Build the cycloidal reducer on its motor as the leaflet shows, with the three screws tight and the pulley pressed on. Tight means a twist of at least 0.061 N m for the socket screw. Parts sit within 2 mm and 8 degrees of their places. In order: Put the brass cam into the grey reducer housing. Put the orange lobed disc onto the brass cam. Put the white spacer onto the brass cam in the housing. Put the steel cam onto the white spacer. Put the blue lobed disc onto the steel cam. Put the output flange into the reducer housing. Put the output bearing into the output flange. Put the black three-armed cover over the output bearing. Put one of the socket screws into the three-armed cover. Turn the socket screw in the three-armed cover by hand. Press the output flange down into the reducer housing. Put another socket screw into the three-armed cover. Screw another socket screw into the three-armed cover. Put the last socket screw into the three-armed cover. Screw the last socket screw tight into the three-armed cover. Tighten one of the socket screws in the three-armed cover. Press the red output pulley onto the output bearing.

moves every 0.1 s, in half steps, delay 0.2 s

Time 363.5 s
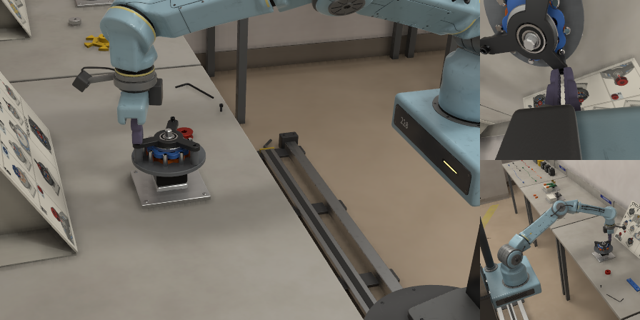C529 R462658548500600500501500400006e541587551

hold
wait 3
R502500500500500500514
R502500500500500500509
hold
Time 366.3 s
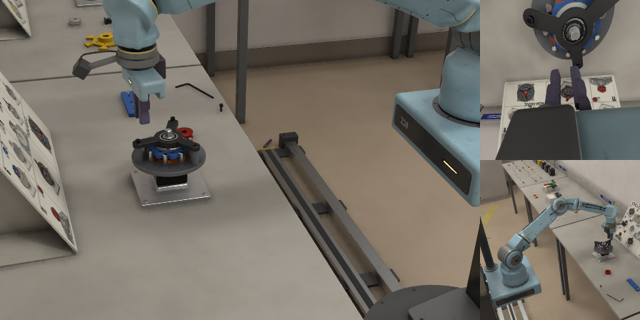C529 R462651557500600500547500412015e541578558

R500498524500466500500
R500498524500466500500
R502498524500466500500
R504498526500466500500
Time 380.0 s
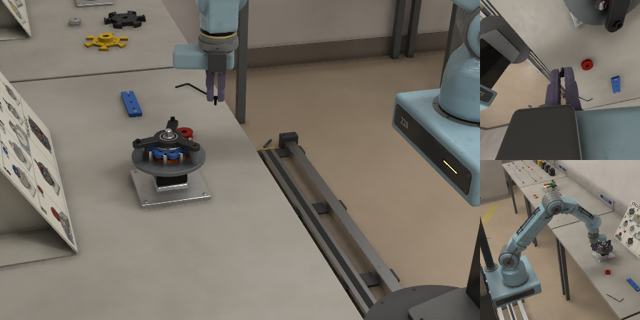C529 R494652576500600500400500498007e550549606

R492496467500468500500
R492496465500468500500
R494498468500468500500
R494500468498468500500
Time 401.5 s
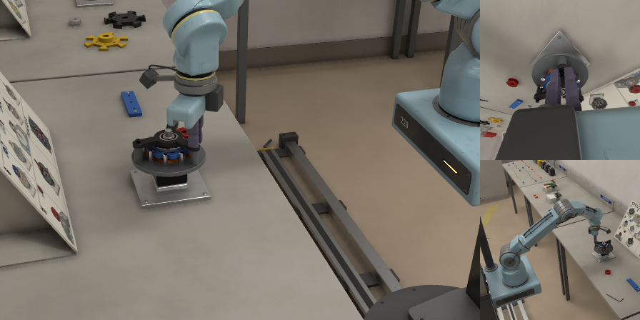C529 R486658546500600500471500404007e536566596

R502500498500574500500
R500500498500574500500
R500500498500574500500
R500500498500572500500
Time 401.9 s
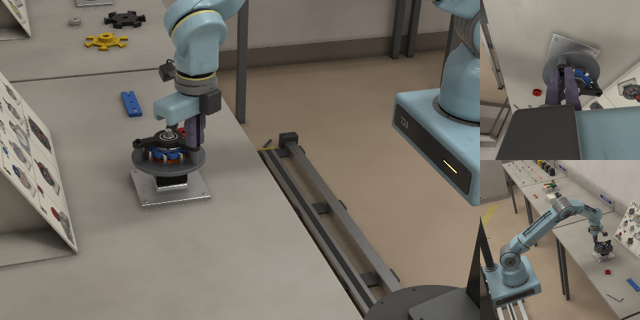C529 R486658546501600500428500431007e538564593

R500500498500574500500
R500500498502572500500
R500500498502572500500
R500500498500572500500
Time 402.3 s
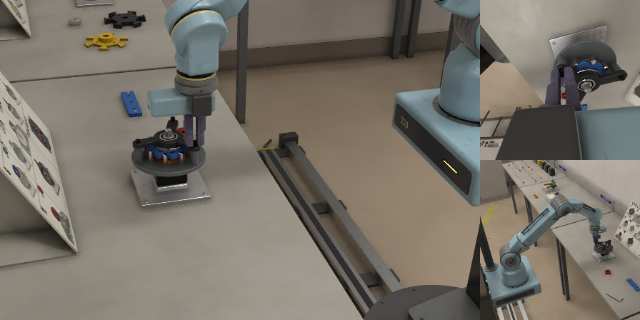C529 R486658545500600499402500480007e540562588

R500500498500572500500
R498500498502572500500
R498500498502574500500
R498500498500572500500
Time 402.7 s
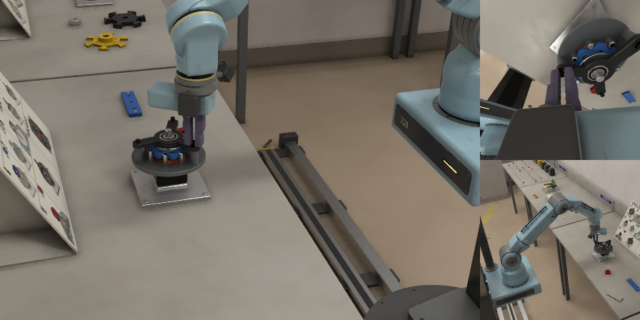C529 R486658545500600499409500541007e542561582

R498500500500570500500
R498500500500572500500
R498500500500574500500
R498500500500574500500
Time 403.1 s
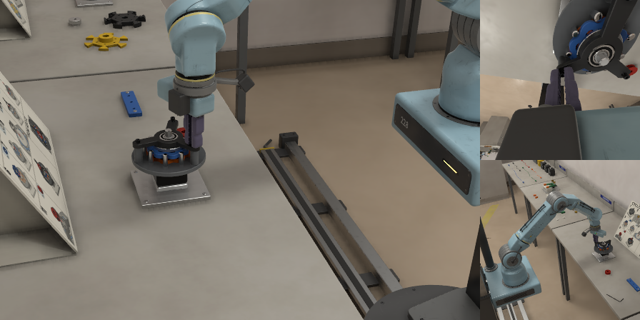C529 R486658545500600500439500579007e544560578

R498500500500572500500
R498500500500572500500
R500500500500572498500
R500500500500572498500
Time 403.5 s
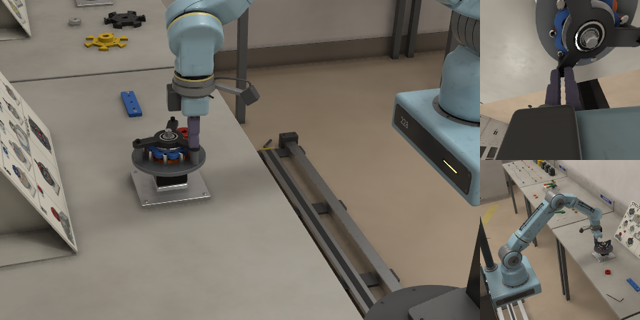C529 R485658545499600500498500600007e547560572

R500500502500572500500
R500500502500572500500
R500500502500572500500
R500500502500572500500e507504484
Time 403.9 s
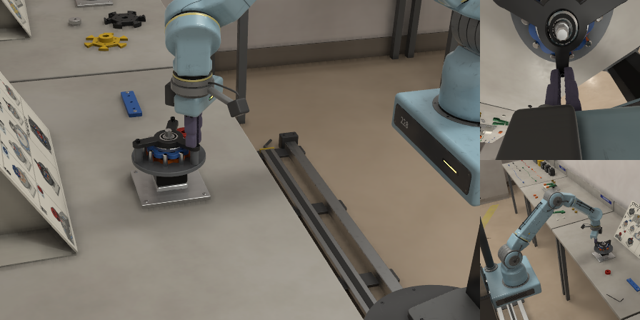C529 R485658545499600500551500586007e549561567

R500500502500572500500
R500500502500572500500
R500500502500574500500
R500500502498572500500
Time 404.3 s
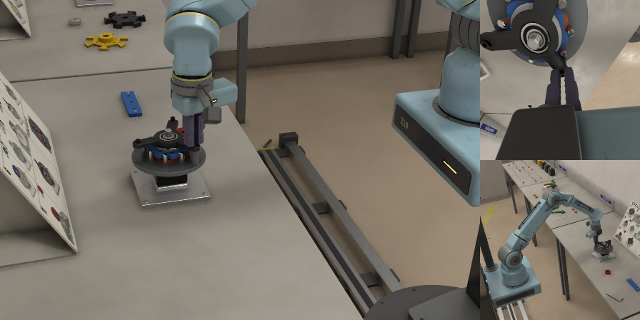C529 R485658545499600501589500546007e551561562

R500500500498572500500
R500500500500572500500
R500500500500572500500
R502500500500572500500
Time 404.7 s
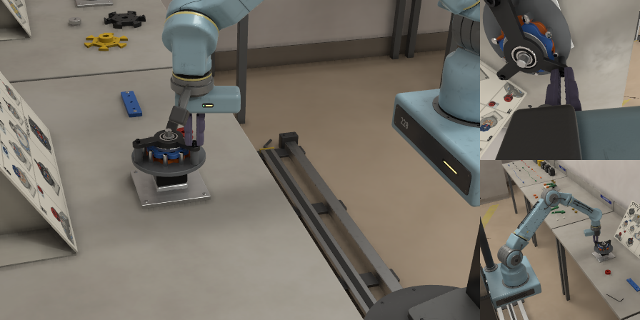C529 R485658546500600500600500492007e553563557

R502500500500572500500
R502500500500572500500
R502500500500568500500
R502500500500540500500
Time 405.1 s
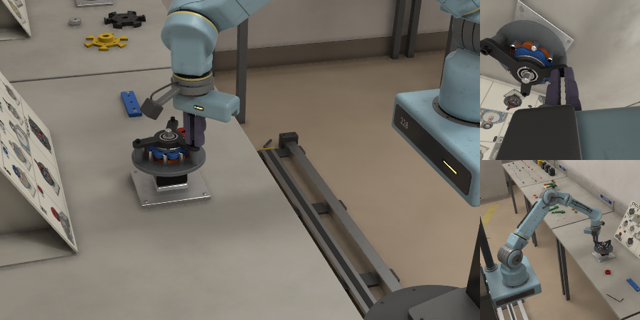C529 R485658546500600501580500440007e555565551

R500500500500514500500
hold
hold
hold
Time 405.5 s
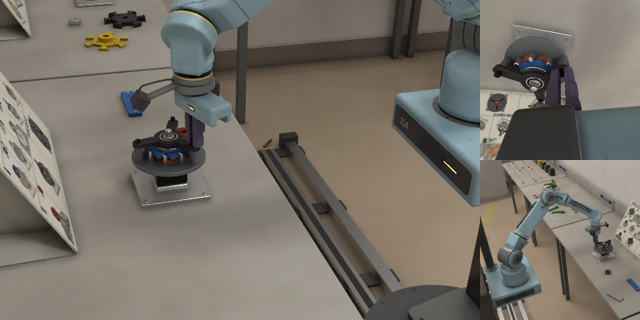C529 R485658546501600501562500422007e556566549

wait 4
R500500500500500500508
hold
hold
hold
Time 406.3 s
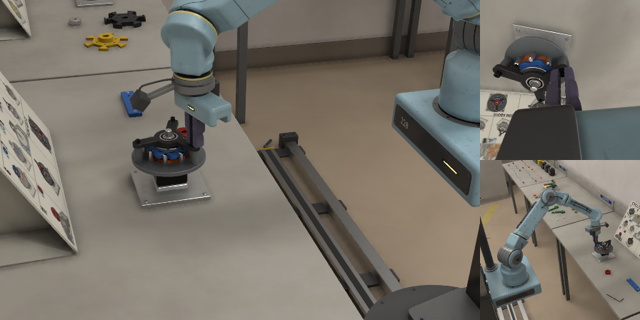C529 R485658546501600501562500422012e556566549

hold
R500498502
R498498504500486500500
R496498502500456500500
R496500498498436500500
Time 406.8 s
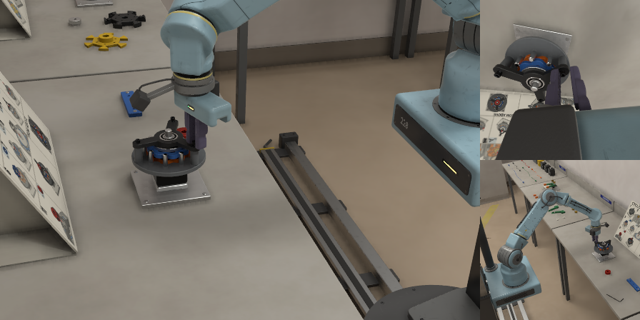C529 R485658546501600501563500422015e556566549

R496500498498428500500
R496500498500426500500
R498500496500428500500
R498500496500428500500
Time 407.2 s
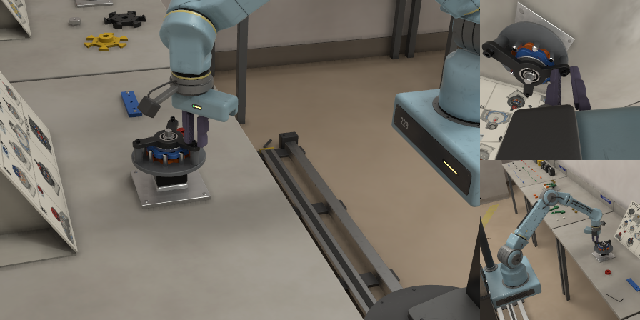C529 R485658546500600500589500455015e554564554

R498498496500428500500
R498498496500428500500
R500498496500428500500
R500500496500428500500
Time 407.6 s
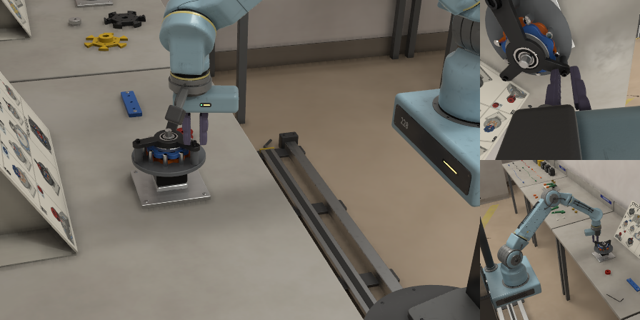C529 R484658545500600500599500516015e551562560

R500500496500428500500
R502500496500430500500
R504500496500428500500
R504500496500426500500
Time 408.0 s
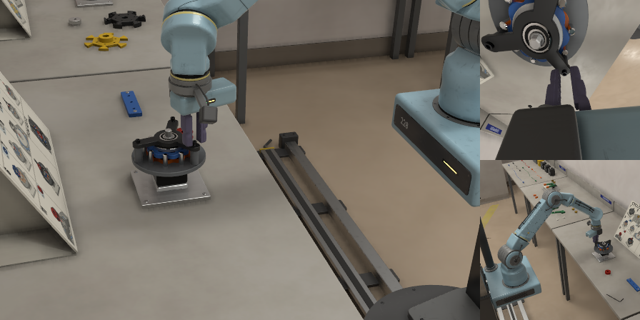C529 R484658545500600500580500561015e550562564

R502500496500426500500
R502500498500428500500
R504500498500428500500
R504500498500428500500
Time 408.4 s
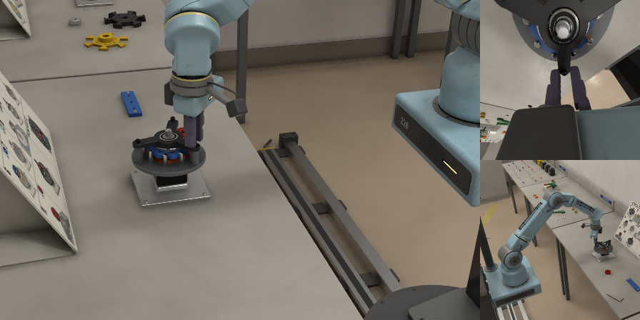C529 R485658544500600500535500594015e548561569

R504500500500428500500
R506500500500428500500
R506500502500426500500
R504500502500428500500
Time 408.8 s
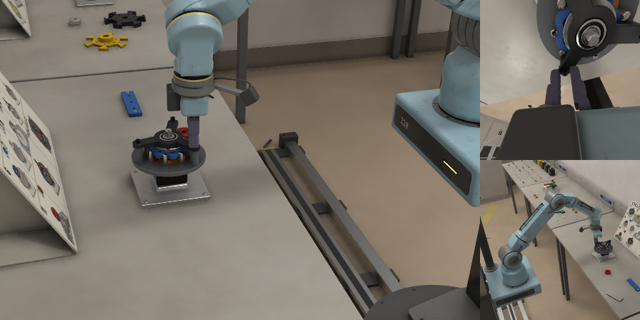C529 R486658544500600500481500598015e546560574

R504500502500428500500
R504500502500428500500
R502500502500428500500
R502502502500428500500
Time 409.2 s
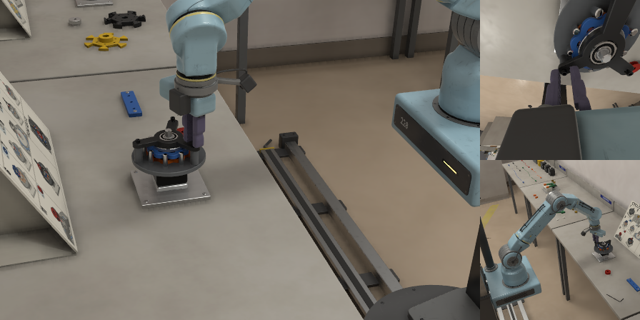C529 R487658544500600500431500573015e544560579

R502502502500428500500
R502500504500428500500e486504531
R502498504500428500500
R500500504498428500500
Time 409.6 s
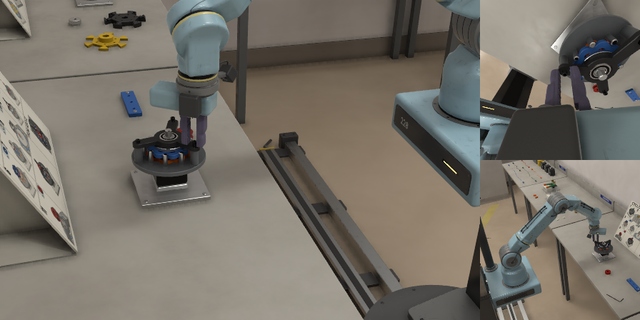C529 R487658545500600500402500518015e541561585

R500502502498428500500
R500500504500428500500
R500498504500428500500
R498500506500428500500
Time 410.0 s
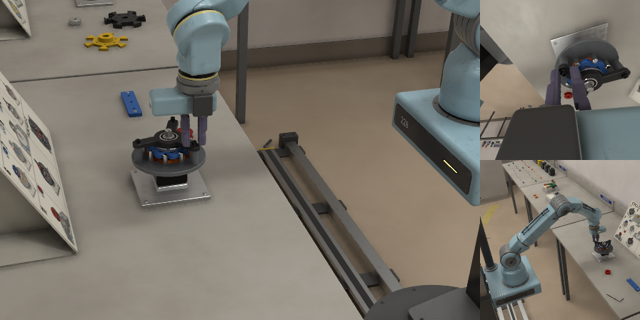C529 R487658545500600499404500470015e540562590

R498500506500428500500
R498500504500428500500
R498500502500428500500
R496500502500442500500
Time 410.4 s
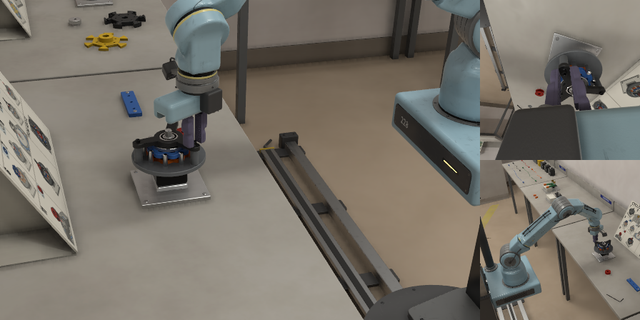C529 R487658546500600500440500420015e537564595

R498500498500470500500
R498500496
hold
hold
